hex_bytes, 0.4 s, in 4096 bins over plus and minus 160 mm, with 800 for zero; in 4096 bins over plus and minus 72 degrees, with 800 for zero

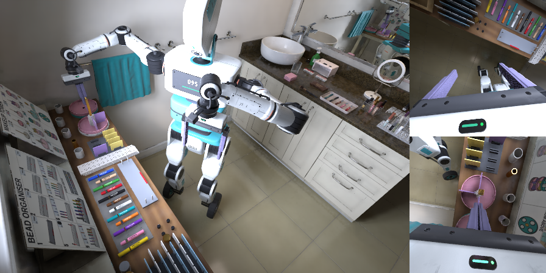R -586 807 1069, 13 98 -16, -78 0 -63, 2. L 53 608 585, 0 100 0, -92 0 40, 128. Base. Camera 961, 7 68 73, 99 -10 0

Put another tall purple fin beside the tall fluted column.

7E2800887800800800FFF800800800800800800000800800800
